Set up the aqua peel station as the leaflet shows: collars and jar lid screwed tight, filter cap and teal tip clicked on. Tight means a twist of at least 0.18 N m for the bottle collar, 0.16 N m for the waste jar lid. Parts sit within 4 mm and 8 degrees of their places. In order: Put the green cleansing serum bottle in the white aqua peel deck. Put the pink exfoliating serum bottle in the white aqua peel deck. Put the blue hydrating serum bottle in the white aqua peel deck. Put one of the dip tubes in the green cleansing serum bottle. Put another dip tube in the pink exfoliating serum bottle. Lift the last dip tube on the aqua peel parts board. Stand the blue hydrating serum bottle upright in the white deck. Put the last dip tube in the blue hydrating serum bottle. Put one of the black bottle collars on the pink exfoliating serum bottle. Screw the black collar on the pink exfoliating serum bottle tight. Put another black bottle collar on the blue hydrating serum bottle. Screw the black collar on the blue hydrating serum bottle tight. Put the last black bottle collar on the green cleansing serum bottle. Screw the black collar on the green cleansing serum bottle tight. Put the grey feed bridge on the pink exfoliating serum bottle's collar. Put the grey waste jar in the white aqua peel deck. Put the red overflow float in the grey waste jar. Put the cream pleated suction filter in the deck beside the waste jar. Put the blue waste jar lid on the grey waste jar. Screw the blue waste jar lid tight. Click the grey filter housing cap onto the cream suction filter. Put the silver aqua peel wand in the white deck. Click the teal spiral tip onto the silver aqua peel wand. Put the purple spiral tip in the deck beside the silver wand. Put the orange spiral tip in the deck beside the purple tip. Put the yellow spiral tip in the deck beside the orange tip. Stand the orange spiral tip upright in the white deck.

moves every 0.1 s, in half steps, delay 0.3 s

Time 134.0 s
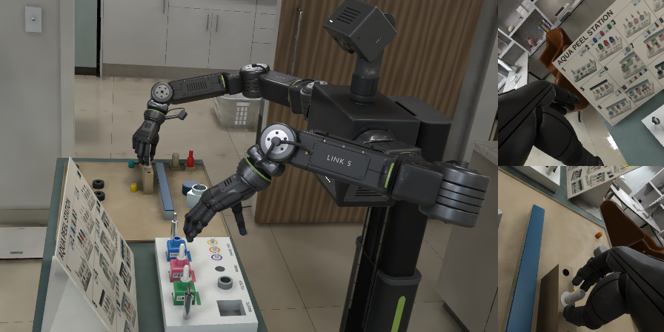C523 R441686678500600500469500405023t513521604i520557605m505557605r492534556l482532550e517626715 L498637494500600500597500524080t513510603i518411604m503410605r489410602l476412586e593599475

Rt500504500i500495500m500495500
Rt500504500i500495500m500495500
Rt500504500i500495500m500495500
Rt500504500i500495500m500495500
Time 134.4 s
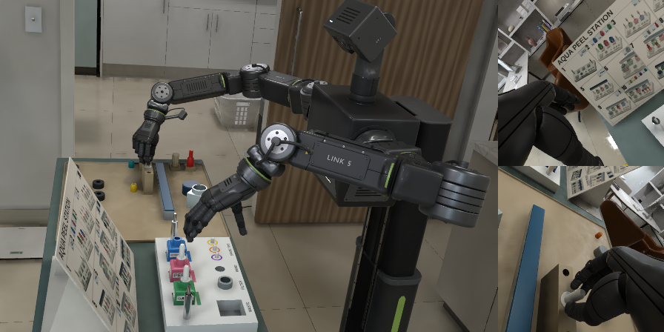C523 R441686678500600500469500405012t513526604i520551605m505550605r492534556l482532550e517626715 L498637494500600500597500524080t513510603i518411604m503410605r489410602l476412586e593599475

R501496499t500499500i500497500m500495500
R501486499t500505499i499498499m500499499r500500499e496492499
R500472500t501510497i499497498m500498498r500500497l500500498e497486500
R503452500l501500498
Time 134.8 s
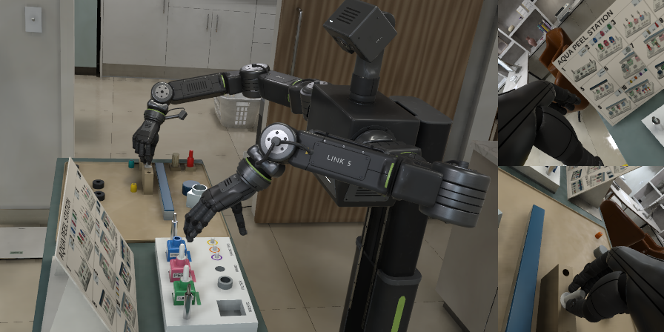C523 R441686678500600500469500405006t513527605i520546606m505546606r492534556l482532550e517626715 L498637494500600500597500524080t513510603i518411604m503410605r489410602l476412586e593599475

R504438498i499495498m500496498r500500497l501500498
R504428498m500495498l501500498
R503428500r500500498l500500498
R501438499i499495499r500500498l500500498
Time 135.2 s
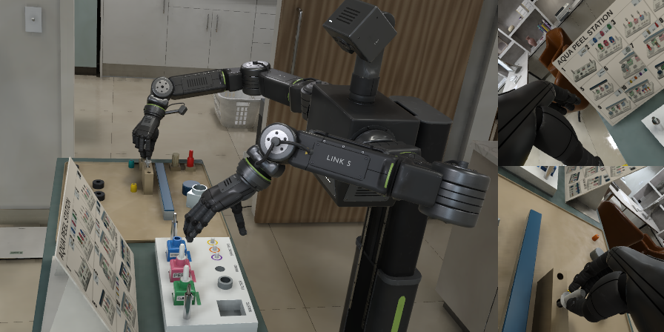C523 R441679678500600500468500405005t513529604i520547605m505546605r492534553l483532548e518623716 L498637494500600500597500524080t513510603i518411604m503410605r489410602l476412586e593599475

R500452497
R501472499
Rr499501498l500501499
hold
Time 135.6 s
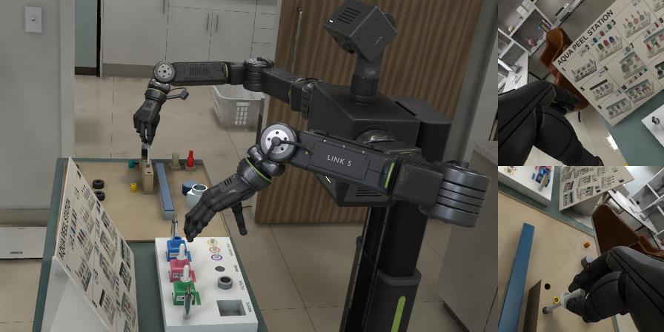C523 R441668678500600500468500405004t513529604i520547606m505546605r492534550l483532546e518621716 L498637494500600500597500524080t513510603i518411604m503410605r489410602l476412586e593599475

hold
R508492483
R514488461r500501499l500501499
R524482432
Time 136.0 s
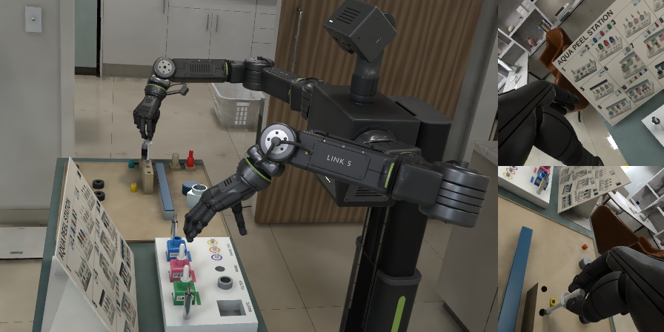C523 R441666678500600500469500405004t513529604i520547606m505546605r491534549l482533545e518621716 L498637494500600500597500524080t513510603i518411604m503410605r489410602l476412586e593599475

R534482409
R538478391497500500500
R538476381
R538476375e474490484
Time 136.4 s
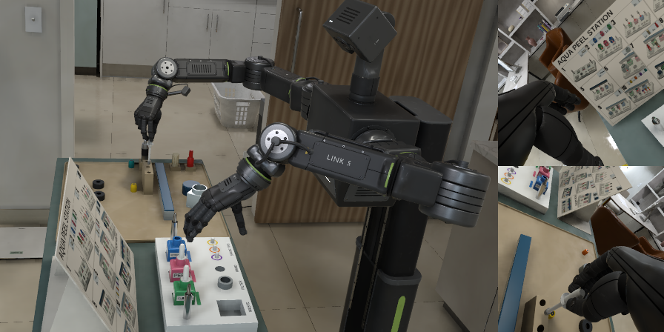C523 R444664668500600501468500405004t513529604i520547606m505546605r491535548l482534544e518620716 L498637494500600500597500524080t513510603i518411604m503410605r489410602l476412586e593599475

R540476374e465490479
R544478375496498499500e462490473
R545482379e462492468
R546480382e454488461
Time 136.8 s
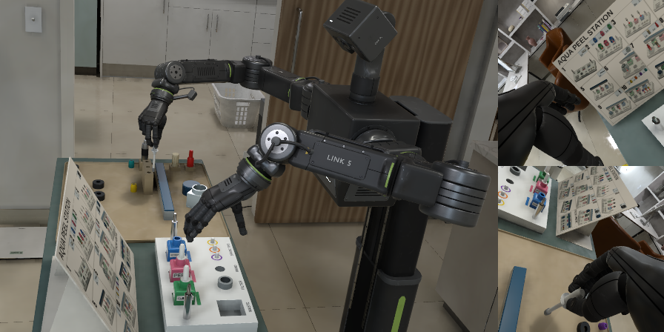C523 R451660646500600500468500405004t513529604i520547606m505546605r491535548l482534544e515619714 L498637494500600500597500524080t513510603i518411604m503410605r489410602l476412586e593599475

R544478380
R544478378
R543482376
R541484375496500499500
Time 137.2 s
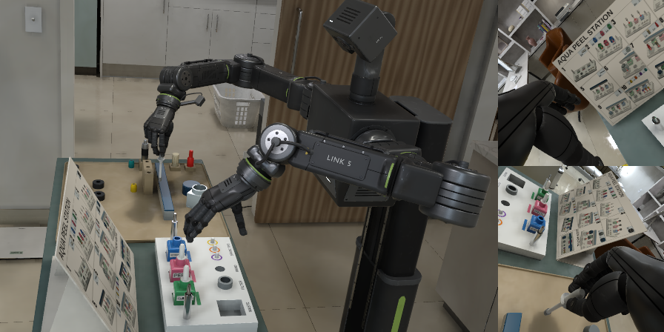C523 R458657625500600499469499405004t513529604i520547606m505546605r491535548l482534544e507617708 L498637494500600500597500524080t513510603i518411604m503410605r489410602l476412586e593599475

R540486374e440482418
R540490374
R540494376
R541502378497500500500
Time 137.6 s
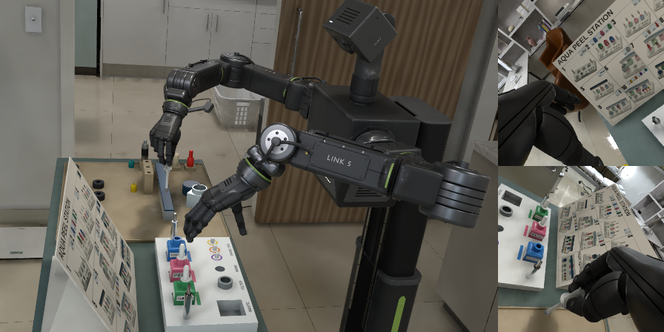C523 R465654602501600498469498405004t513529604i520547606m505546605r491535548l482534544e496615696 L498637494500600500597500524080t513510603i518411604m503410605r489410602l476412586e593599475

R541508381
R538524396
R529536415497500500500e475510420
R517544448
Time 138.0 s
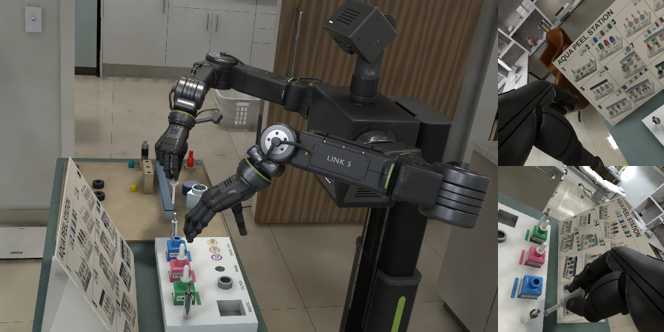C523 R472654580502600497469498405004t513529604i520547606m505546605r491535548l482534544e487613678 L498637494500600500597500524080t513510603i518411604m503410605r489410602l476412586e593599475

R510540477
R506528497
hold
hold
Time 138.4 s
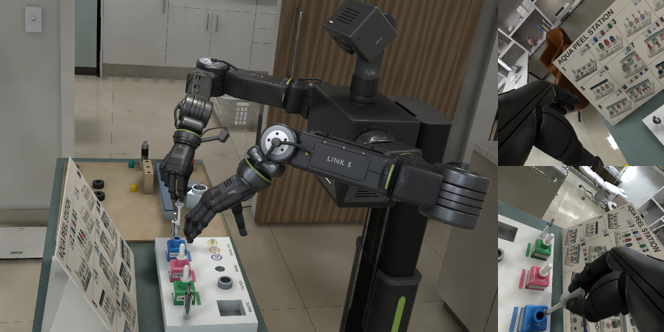C523 R475661568502600497469497405004t513529604i520547606m505546605r491535548l482534544e484615668 L498637494500600500597500524080t513510603i518411604m503410605r489410602l476412586e593599475

R500500503
hold
hold
hold
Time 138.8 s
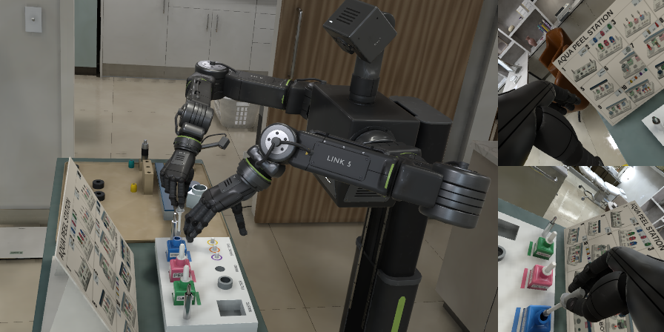C523 R476663568502600496469497405004t513529604i520547606m505546605r491535548l482534544e484616668 L498637494500600500597500524080t513510603i518411604m503410605r489410602l476412586e593599475

R500498506
hold
R500498506
hold
hold
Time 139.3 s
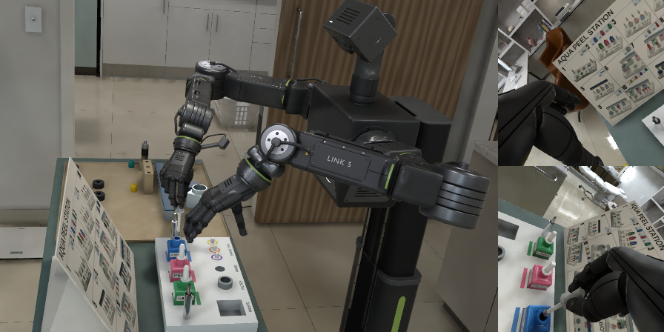C523 R475663569502600496469497405004t513529604i520547606m505546605r491535548l482534544e484616668 L498637494500600500597500524080t513510603i518411604m503410605r489410602l476412586e593599475

hold
R502502504499500501500
R503506506
R503508506497500503500
R503508506
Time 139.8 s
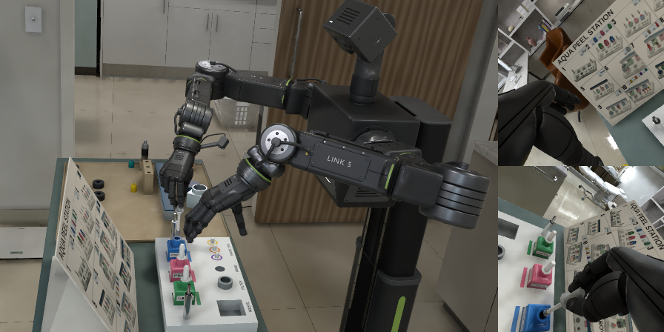C523 R475663569501600496469497405004t513529604i520547606m505546605r491535548l482534544e484616668 L498637494500600500597500524080t513510603i518411604m503410605r489410602l476412586e593599475

R502510504
R502512504i499494498m500497499
R502512504
R502510504
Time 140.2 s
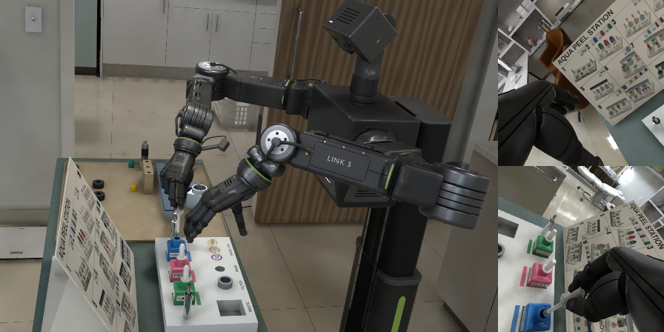C523 R475664569500600495469495405004t513529604i520547606m505546605r491535548l482534544e484617669 L498637494500600500597500524080t513510603i518411604m503410605r489410602l476412586e593599475

R502510504
R501508501
R501508501
R501508501
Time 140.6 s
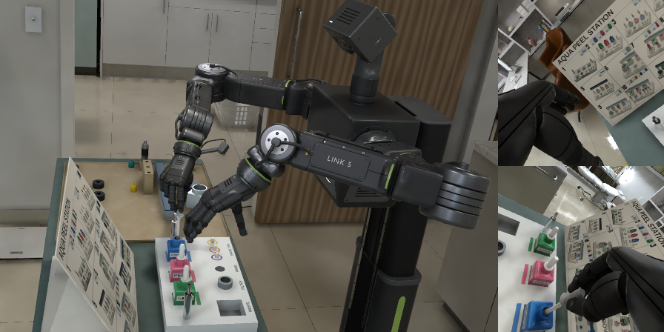C523 R475666570500600495469495405004t513529604i521546606m505546606r491535548l482534544e484619669 L498637494500600500597500524080t513510603i518411604m503410605r489410602l476412586e593599475

R501506501
hold
hold
hold
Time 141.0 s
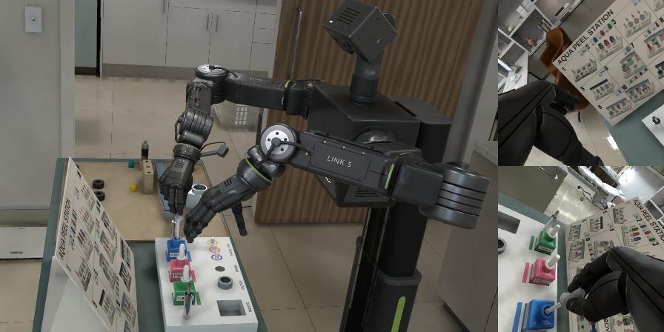C523 R475668570500600495469495405004t513529604i521546606m505546606r491535548l482534544e484620669 L498637494500600500597500524080t513510603i518411604m503410605r489410602l476412586e593599475

hold
R500508503
R500518503
R500534503499500501500
R500546500
R501550501
